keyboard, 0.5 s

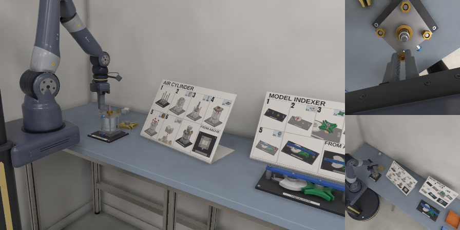R -319 379 1304, 0 100 0, 56 0 -83, 12. Base. Camera 523, 1 30 96, 100 -5 0

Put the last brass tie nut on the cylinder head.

> d1 f9 s1 e35 x12
